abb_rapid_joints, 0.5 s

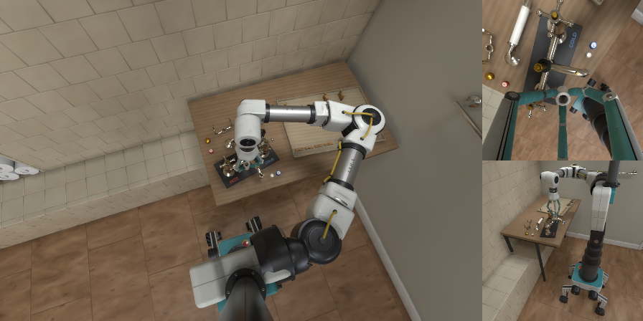R joints 94 51 -87 124 -88 93 72, 383 -139 933, 0 -1 -100, -100 0 0, 23, tips 0 -17 199, 16 9 199, -15 9 199. Torso joints 316. Base. Camera 84 -25 1815, 34 -10 -93, -30 -95 0
MoveAbsJ [94.4,51.1,-87.2,123.6,-88.1,93.1,72.4], vmax, fine, tool0;
g_MoveTo 22.5;
Set_thumb [0.0,-17.3,198.9];
Set_index [16.2,9.5,199.3];
Set_middle [-14.7,8.5,199.1];
Set_torso [316.0];
Set_base [0.0,0.0,0.0];

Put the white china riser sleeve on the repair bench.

MoveAbsJ [84.0,49.3,-94.9,128.7,-102.9,84.6,88.2], vmax, fine, tool0;
g_MoveTo 7.9;
Set_thumb [0.0,-5.4,194.9];
Set_index [0.8,-1.2,193.3];
Set_middle [-0.1,-0.4,193.6];
Set_torso [314.9];
Set_base [-0.1,0.0,0.0];
